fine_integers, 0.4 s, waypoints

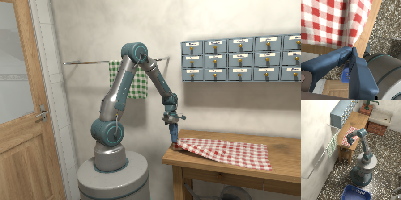R 119 -412 931, -22 3 -98, -66 73 17, 1. Camera -977 181 1509, 90 -37 -25, -40 -92 -7
11948,-41233,93116,10822,-27419,-1643,81

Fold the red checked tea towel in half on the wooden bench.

19011,-47758,94136,10520,-26834,1074,0
